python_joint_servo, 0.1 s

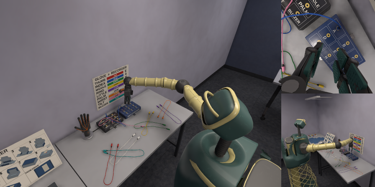R joints 98 31 73 63 -77 -79 -10, 972 -242 162, 4 3 -100, 65 -76 0, 34. Torso joints 655. Base. Camera -9 565 1152, 58 -58 -58, -70 -72 3
arm.servo_j([1.707, 0.536, 1.274, 1.091, -1.350, -1.375, -0.182])
arm.gripper.move(0.034)
torso.move(0.655)
base.move(0.000, 0.000, 0.000)

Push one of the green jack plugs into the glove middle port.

arm.servo_j([1.737, 0.564, 1.236, 1.172, -1.347, -1.495, -0.110])
